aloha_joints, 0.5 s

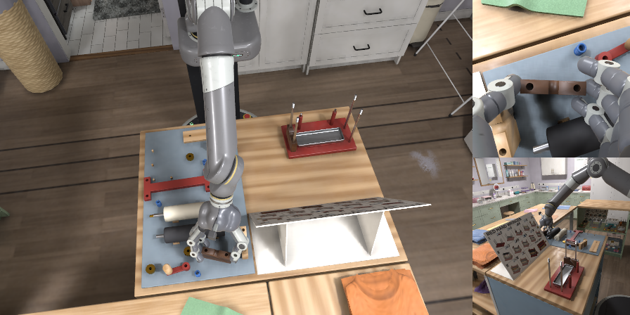R joints -4 51 -7 83 -22 23 120, 822 -57 61, 45 -18 -87, -36 -93 0, 79, tips 0 -50 176, 30 41 178, 0 53 178, -30 41 178. Torso joints 805. Base. Camera 1158 -5 1055, -54 4 -84, 13 99 -4
[-0.063, 0.890, -0.114, 1.443, -0.384, 0.407, 2.093, 0.52, 0.000, -0.050, 0.176, 0.030, 0.041, 0.178, 0.000, 0.053, 0.178, -0.030, 0.041, 0.178, 0.805, 0.000, 0.000, 0.000]

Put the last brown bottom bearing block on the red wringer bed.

[-0.054, 0.852, -0.106, 1.456, -0.383, 0.433, 2.067, 0.42, 0.000, -0.048, 0.176, 0.030, 0.044, 0.178, 0.000, 0.043, 0.178, -0.030, 0.044, 0.178, 0.805, 0.000, 0.000, 0.000]
